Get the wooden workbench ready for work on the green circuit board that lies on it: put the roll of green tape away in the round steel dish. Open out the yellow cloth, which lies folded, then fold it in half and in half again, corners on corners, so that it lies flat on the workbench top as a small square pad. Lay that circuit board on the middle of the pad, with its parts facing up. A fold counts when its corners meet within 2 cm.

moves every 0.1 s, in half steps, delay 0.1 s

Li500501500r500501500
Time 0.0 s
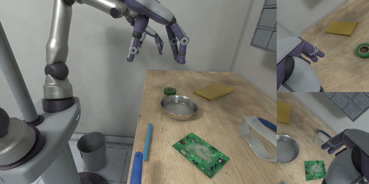C528 R509526350500600500600500503106t516488636i528615637m505616638r482616634 L511548455500600500400500497106t516512636i528385637m506384638r482384634

R489508486 L509508490500498500500t500494501i499506501m500506500r501506500
R473520465 L522520475500492500500t500489501i499511501m500512500r501512500
R456532443 L535532458500488500500t500492501i499506501
R443540431 L545542447500484500500t500495500i500504500m500505500r500505500
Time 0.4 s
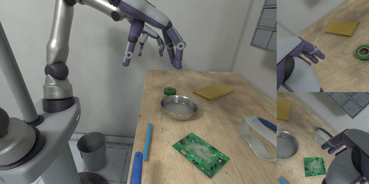C528 R505529345500600500600500503106t516488636i528615637m506616638r482616634 L515550452500600500400500493095t517504637i528393638m505392638r483392634

R439544426 L549546439500484500500t500499500i500499500r500502500
R437544423 L552548438500484500500t500493501i500504500m500501500
R439544424 L552546438501482498500t500499500i500501500
R440544426 L551546440501482498500t500496500
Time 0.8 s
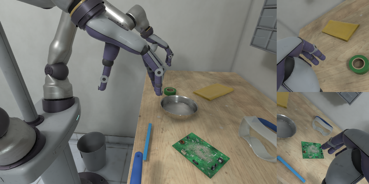C528 R492539329501600500600499503106t516488636i528615637m505616638r482616634 L526561439499600500402499481088t517500637i527395639m506395638r483396634

R448538437499500502500 L551546440501482498500t500490501i500504501m500504500
R462528453 L548546443500484500500t500499500i500500499m500501500
R477516472 L541536454500488500500t500504499i500501499
L529526467501490498500i500499499m500498500
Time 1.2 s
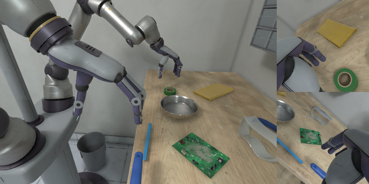C528 R482547317500600500600500503106t516488636i528615637m506616638r482616634 L536570426499600500405499469080t517494638i527398639m506398638r483396634

L516514480499494498500
L507506492
L502502501500500500500
hold
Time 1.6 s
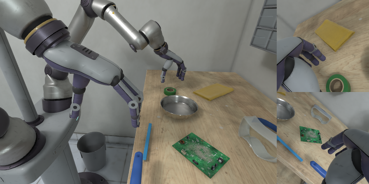C528 R481547316500600500600500503106t516488636i528615637m505616638r482616634 L539573422500600500406500465088t517501636i527397638m505396638r483396634

hold
L498516499
L496542499
L496556501
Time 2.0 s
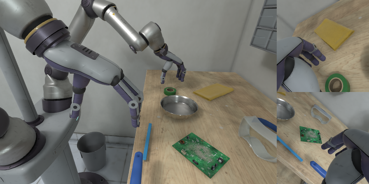C528 R481547316500600500600500503106t516488636i528615637m506616638r482616634 L539576422500600500406500465088t517501636i527397638m506396638r483396634

L498554501
L498546501
L498536499
L500528500
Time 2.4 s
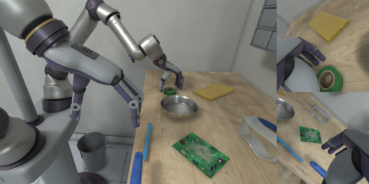C528 R481547316500600500600500503106t516488636i528615637m505616638r482616634 L539587423500600500406500465088t517501636i527397638m506396638r483396634

L502522501
L500514500
hold
hold
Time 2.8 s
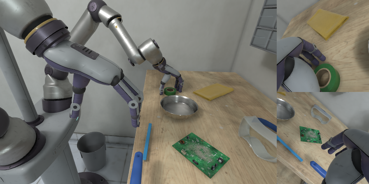C528 R481547316500600500600500503106t516488636i528615637m506616638r482616634 L539590423501600500406501465088t517501636i527397638m505397638r483396634

L500500492t500495500i500504500m500504500r500503500
L502496486t500489500i499510500m500509500r501509500
L501496488t500486500i499513500m500512500r501512500
Lt500487500i499512500m500512500r501512500
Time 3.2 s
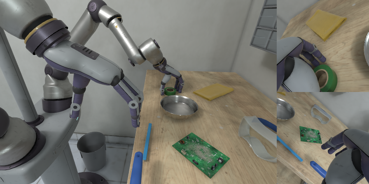C528 R481547316500600500600500503106t516488636i528615637m506616638r482616634 L539590421500600500406500465075t517494636i527403638m505402638r484401634

Lt500488500i499512500m500512500r501512500
Lt500489500i499512500m500512500r501512500
Lt500500501i500501500m500499500r501506500
Lt500492499i500501499m500501499
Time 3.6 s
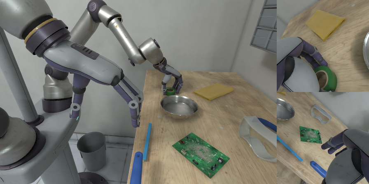C528 R481547316500600500600500503106t516488636i528615637m505616638r482616634 L539590421500600500406500465053t517485637i525417638m506413638r485416634

Lt501484498i500504499m500503499
Lt501482497i499508499m500506499
Lt500481497i499511499m500511498r500504499
Li499512498m500512498
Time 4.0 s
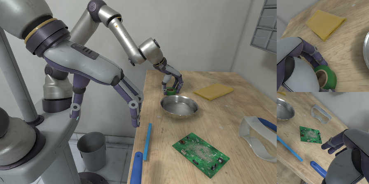C528 R481547316500600500600500503106t516488636i528615637m505616638r482616634 L539590421500600500406500465052t517481637i525416638m505410638r485416634

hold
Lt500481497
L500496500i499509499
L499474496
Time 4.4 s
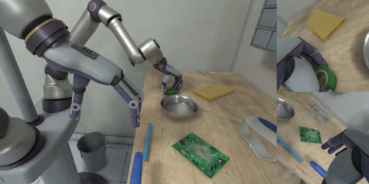C528 R481547316500600500600500503106t516488636i528615637m505616638r482616634 L539589421500600500406500465051t517482637i525418638m506412638r485418633

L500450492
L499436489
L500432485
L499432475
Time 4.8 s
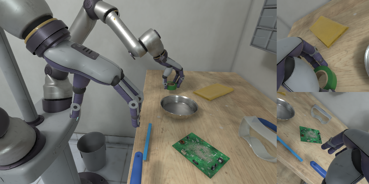C528 R481547316500600500600500503106t516488636i528615637m505616638r482616634 L539579419500600500406500465051t517482637i525418638m506412638r485418633

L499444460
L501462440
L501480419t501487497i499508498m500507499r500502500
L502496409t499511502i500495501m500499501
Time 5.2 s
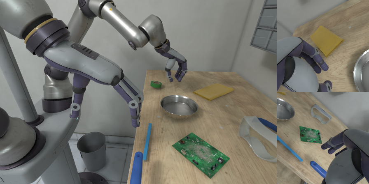C528 R481547316500600500600500503106t516488636i528615637m506616638r482616634 L539568408500600500406500465023t517464634i524427637m506422636r486420633

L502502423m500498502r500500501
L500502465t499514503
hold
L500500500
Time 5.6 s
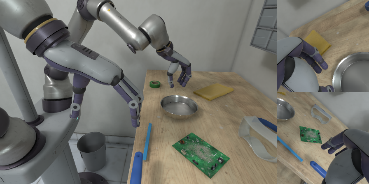C528 R481547316500600500600500503106t516488636i528615637m505616638r482616634 L539568396500600500406500465038t516475636i525422638m505421638r486420634

L498500508500498500500t500504500i500496500m500497500r500497500
L490502528500496500500t500509500i501491500m500491500r499491500
L480506553500492500500t500514500i501486500m500486500r499487500
L474508574500488500500t500517500i502483500m500483499r499485500
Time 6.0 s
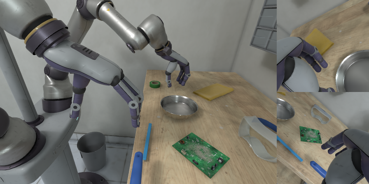C528 R481547316500600500600500503106t516488636i528615637m505616638r482616634 L538568400500600500407500463049t516481637i525416638m506415638r485415634

L468508587500488500500t500517500i502484500m500484499r499484500
L467508590500486500500i501489500m500489500
L467510590500486500500
L467510590500486500500
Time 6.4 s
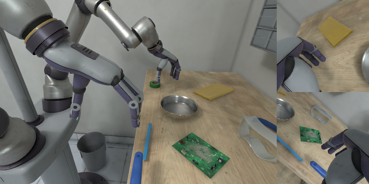C528 R481547316500600500600500503106t516488636i528615637m506616638r482616634 L531570418501600500411501454085t516499637i527398638m505397638r484397634

L468508588499486502500
L469508585499486502500
L471508577500488500500
L479506558500492500500
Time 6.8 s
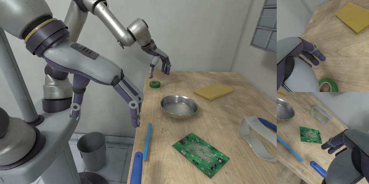C528 R481547316500600500600500503106t516488636i528615637m505616638r482616634 L524572437500600499417500445087t516501637i527397638m506396638r484397634

L484504539502494501500
L492502519
hold
hold
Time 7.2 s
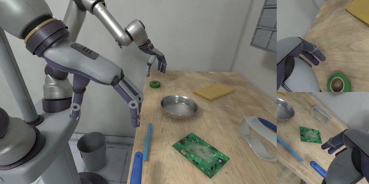C528 R481547316500600500600500503106t516488636i528615637m505616638r482616634 L521573445500600500419500442087t516501637i527397638m505396638r483397634

L501528498
L501554496
L501560496
L499550498
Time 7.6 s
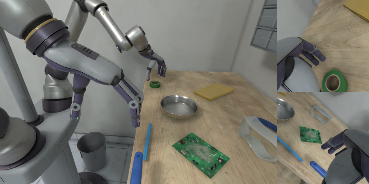C528 R481547316500600500600500503106t516488636i528615637m506616638r482616634 L521580444500600500419500442087t516501637i527397638m506396638r483397634

L498542499
L501534498
L500526500
L500518500
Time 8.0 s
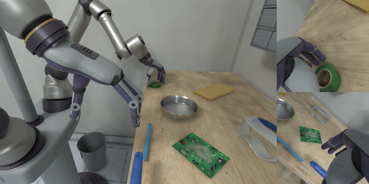C528 R481547316500600500600500503106t516488636i528615637m505616638r482616634 L521589444500600500419500442087t516501637i527397638m506396638r483397634

L500508500
hold
hold
L501498498t500494500i499506500m500506500r500505500
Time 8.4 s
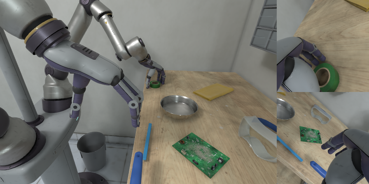C528 R481547316500600500600500503106t516488636i528615637m506616638r482616634 L521590444501600501419501442087t516501637i527397638m505397638r483397634

L501496498t500488500i499512500m500511500r501510500
Lt500487500i499512500m500512500r501511500
Lt500488500i499512500m500512500r501511500
L500498500t500489500i499512500m500512500r501512500
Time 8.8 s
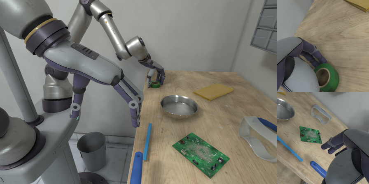C528 R481547316500600500600500503106t516488636i528615637m505616638r482616634 L521590444500600500419500442065t516489637i526409638m506407638r484406634

Lt500490500i499511500m500512500r501512500
Lt500503500i500501500m500500499r500505500
Lt500494499i500502499m500501499r500503500
Lt501485498i500505499m500502498
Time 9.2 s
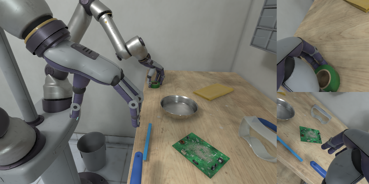C528 R481547316500600500600500503106t516488636i528615637m505616638r482616634 L521589444500600500419500442056t516487637i525416638m505414638r485417634

Lt501478497i499510499m500505499
Lt501481498i499510499m500506499
Lt501480497i499513498m500510498r500503500
Li499514498
hold
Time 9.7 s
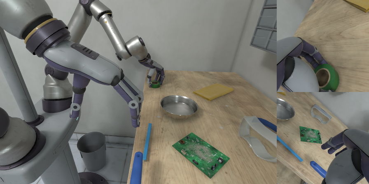C528 R481547316500600500600500503106t516488636i528615637m505616638r482616634 L521589444500600500419500442053t516483637i526415638m506413638r486420634

L501496498i499513498
L505478483
L510458467
L511446457
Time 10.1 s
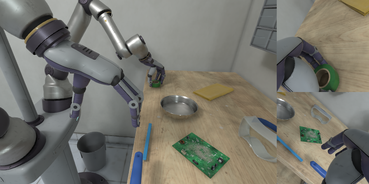C528 R481547316500600500600500503106t516488636i528615637m506616638r482616634 L522586441500600500419500442053t516483637i526415638m505413638r486421634

L514444454
L516448446
L517456436500504500500
L521468423500508500500
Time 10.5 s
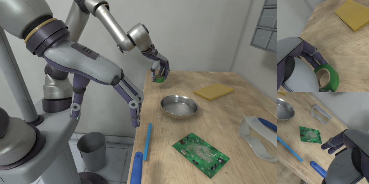C528 R481547316500600500600500503106t516488636i528615637m506616638r482616634 L525575430500600500418500442053t516483637i526415638m505413638r486421634

L527478410500512500500
L528488404500516500500
L529492402500516500500
L529494402500516500500
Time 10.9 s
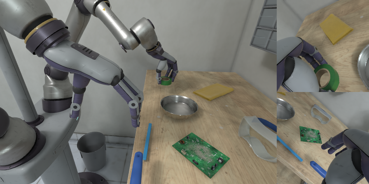C528 R481547316500600500600500503106t516488636i528615637m505616638r482616634 L531570408500600500412500452053t516483637i526415638m506413638r486421634

L529496402498516499500
L527496408498514499500
L526496412500514500500
L521496429500510500500
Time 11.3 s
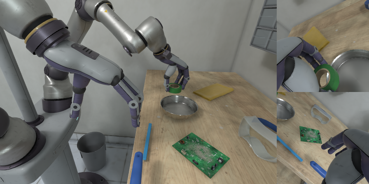C528 R481547316500600500600500503106t516488636i528615637m506616638r482616634 L537569390500600500408500461053t516483637i526415638m505413638r486421634

L514498452499506498500
L507498475499504498500
hold
hold
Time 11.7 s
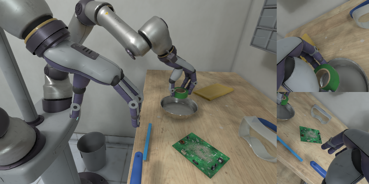C528 R481547316500600500600500503106t516488636i528615637m505616638r482616634 L539569380500600500406500465053t516483637i526415638m506413638r486421634

hold
L497522495
L497544491
L497550491
L497544495
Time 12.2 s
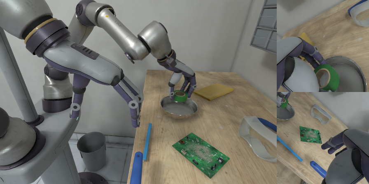C528 R481547316500600500600500503106t516488636i528615637m506616638r482616634 L539575379500600500406500465053t516483637i526415638m506413638r486421634

L499538498
L500536500
L501526498
L500518500
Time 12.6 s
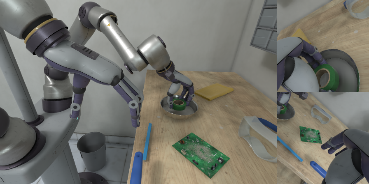C528 R481547316500600500600500503106t516488636i528615637m506616638r482616634 L538583379500600500406500465053t516483637i526415638m506413638r486421634

L500512500
L500510500
hold
hold
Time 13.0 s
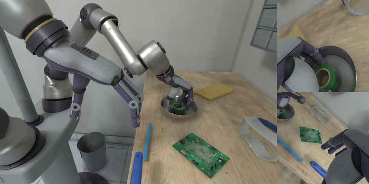C528 R481547316500600500600500503106t516488636i528615637m505616638r482616634 L538586379500600500406500465053t516483637i526415638m505413638r486421634

L500500500
hold
Lt501485498i499510499m500507499
Lt500495500i500503500m500502500
Lt500501500i500499500m500499500r500499500
Lt500501500i500499500m500499500r500498500
Lt500501500i500498500m500498500r500497500
Lt500502500i500498500m500498500r500497500
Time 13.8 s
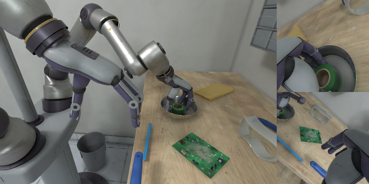C528 R481547316500600500600500503106t516488636i528615637m506616638r482616634 L538586379500600500406500465056t516485637i526414638m505411638r486420634

Lt500506500i501493500m500494500r499493500
Lt500509500i501490500m500491500r499486500
Lt500507500i501492500m500494500r499486500
hold
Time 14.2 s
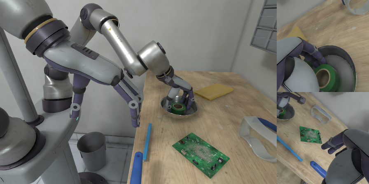C528 R481547316500600500600500503106t516488636i528615637m505616638r482616634 L538586379500600500406500465071t516492637i526406638m505404638r485409634

L500496500
L500472500
L500444500
L503426503
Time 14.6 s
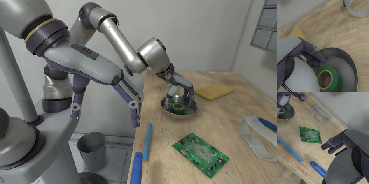C528 R481547316500600500600500503106t516488636i528615637m506616638r482616634 L539582379501600500406500465074t516494637i527404638m506403638r484403634

L510426509
L531446530500498500500
L549474546498496499500
L538492534
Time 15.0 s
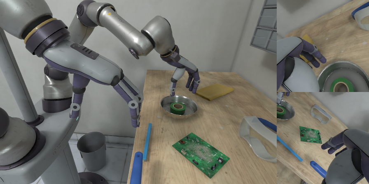C528 R481547316500600500600500503106t516488636i528615637m505616638r482616634 L543568383501600499407500464074t516494637i527404638m505403638r484403634

L511498512
hold
L500500500
L503500503t500503500i500497500m500497500r500496500
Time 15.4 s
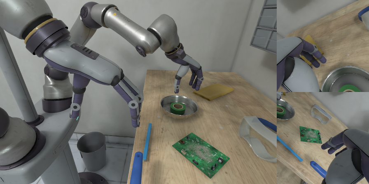C528 R481547316500600500600500503106t516488636i528615637m505616638r482616634 L546568386501600499407500463074t516494637i527404638m506403638r484403634

L516506515498498499500t500509500i501491500m500491500r499491500
L533514530t501513500i501487500m500486500r499487499
L548520543496496499500t501515499i501488500m500484500r499484499
L556522550496496499500
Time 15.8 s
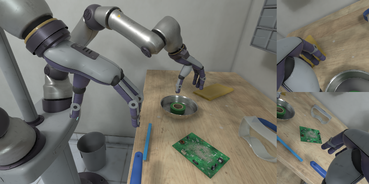C528 R481547316500600500600500503106t516488636i528615637m505616638r482616634 L551570391501600497407500462095t516505637i528393639m506393638r483393634

L560524557497496497500t500505499i501494499
L560526557497494497500
L557522554497494497500
L554522551497496497500
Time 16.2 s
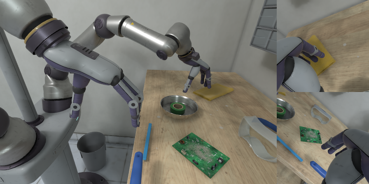C528 R481547316500600500600500503106t516488636i528615637m506616638r482616634 L564575403502600495409500459106t517512636i528386638m506384638r482384633

L543516540
L529512527498498499500
L515506513
L505502504
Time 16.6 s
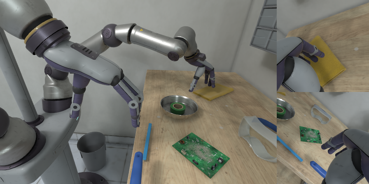C528 R481547316500600500600500503106t516488636i528615637m506616638r482616634 L573578410503600492410499457106t517512636i528385637m506384638r482384633

hold
hold
L499520498
L497540495
L497544497
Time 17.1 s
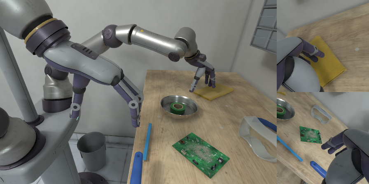C528 R481547316500600500600500503106t516488636i528615637m505616638r482616634 L573580410503600493410500457106t517512636i528385637m506384638r482384633

L497534497
L499526498
L498520501
L481512515499506502500
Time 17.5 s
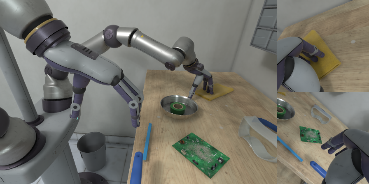C528 R481547316500600500600500503106t516488636i528615637m506616638r482616634 L572588409503600493410500457106t517512636i528385637m506384638r482384633

L464504531499512504500
L455502539498514506500m500501500
L453502540498516508500
L451502540498516508500m500502500
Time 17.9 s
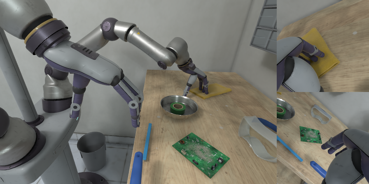C528 R481547316500600500600500503106t516488636i528615637m506616638r482616634 L566588415502600492407499464106t517512636i528385637m506383638r482383633

L452502542496516507500
L453502540498516508500r500501501
L452502542498514508500m500502500
L451500540498516508500
